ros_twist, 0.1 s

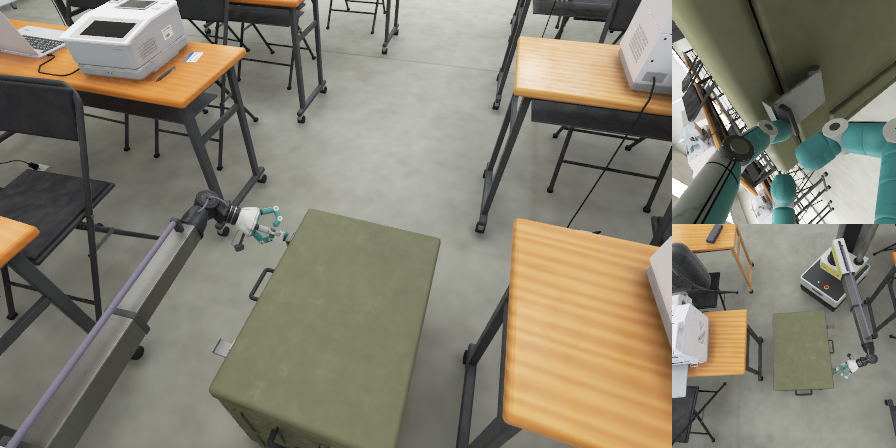R 844 624 464, 76 -43 -48, 16 85 -51, 11, tips 0 -2 148, 17 9 109, -17 9 108. Camera 690 -159 1352, 27 62 -74, 90 -43 -4

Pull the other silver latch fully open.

twist: {linear: {x: -0.024, y: 0.021, z: -0.009}, angular: {x: 0.30, y: -0.11, z: -0.15}}
gripper: {position: 0.010}
thumb: {thumb_x: 0.000, thumb_y: 0.000, thumb_z: 0.000}
index: {index_x: 0.000, index_y: 0.000, index_z: 0.000}
middle: {middle_x: 0.000, middle_y: 0.000, middle_z: 0.000}
